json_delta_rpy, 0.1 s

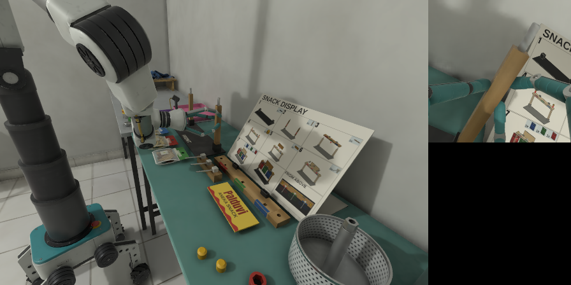R 570 -356 158, 95 -29 -12, -29 -96 -2, 26, tips 0 -19 199, 18 9 199, -16 10 198. Base. Camera 29 -911 441, 62 65 -45, 74 -67 4

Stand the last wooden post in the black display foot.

{"arm": {"position": {"x": 0.1, "y": 0.0, "z": -2.5}, "grip": 0.07}}
